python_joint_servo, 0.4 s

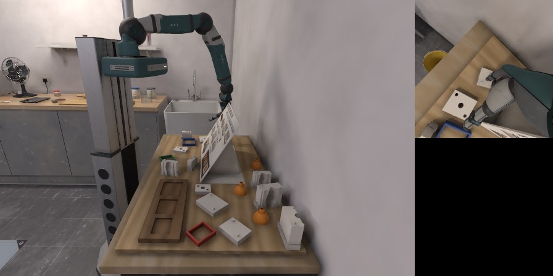R joints -40 74 86 23 29, 395 317 115, -62 -13 -77, 76 13 -63, 73, tips 16 -12 123, 15 107 123, 6 44 74. Torso joints 980. Base. Camera 626 -952 528, -21 91 -36, 97 24 2
arm.servo_j([-0.693, 1.299, 1.496, 0.393, 0.506])
arm.gripper.move(0.073)
arm.move_thumb(0.016, -0.012, 0.123)
arm.move_index(0.015, 0.107, 0.123)
arm.move_middle(0.006, 0.044, 0.074)
torso.move(0.980)
base.move(0.000, 0.000, 0.000)

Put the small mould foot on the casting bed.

arm.servo_j([-0.658, 1.289, 1.393, 0.600, 0.498])
arm.gripper.move(0.072)
arm.move_index(0.015, 0.106, 0.123)
